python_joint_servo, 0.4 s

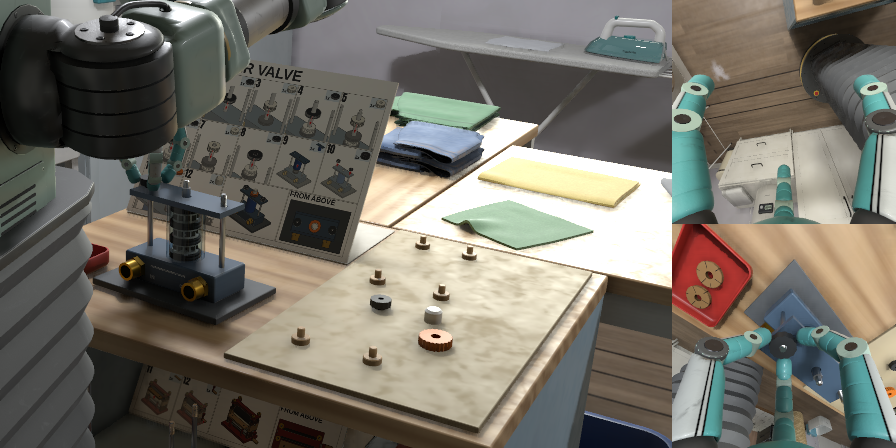R joints 103 19 -110 86 -103 90 -48, 541 -81 1017, 0 -1 -100, -9 -100 1, 32, tips 0 -24 147, 21 12 147, -21 12 147. L joints 113 59 -83 125 -113 131 -68, 360 276 1176, 0 0 -100, 0 -100 0, 142, tips 0 82 147, 71 -41 147, -71 -41 147. Torso joints 422. Base. Camera -762 -519 1429, 94 12 -33, 15 -99 7
right.servo_j([1.802, 0.333, -1.922, 1.507, -1.801, 1.576, -0.838])
right.gripper.move(0.032)
right.move_thumb(0.000, -0.024, 0.147)
right.move_index(0.021, 0.012, 0.147)
right.move_middle(-0.021, 0.012, 0.147)
left.servo_j([1.971, 1.031, -1.456, 2.175, -1.968, 2.293, -1.195])
left.gripper.move(0.142)
left.move_thumb(0.000, 0.082, 0.147)
left.move_index(0.071, -0.041, 0.147)
left.move_middle(-0.071, -0.041, 0.147)
torso.move(0.422)
base.move(0.000, 0.000, 0.000)

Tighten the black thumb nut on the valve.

right.servo_j([1.802, 0.333, -1.922, 1.507, -1.801, 1.576, -0.837])
right.gripper.move(0.010)
right.move_thumb(0.000, -0.014, 0.144)
right.move_index(0.010, 0.005, 0.143)
right.move_middle(-0.010, 0.006, 0.143)
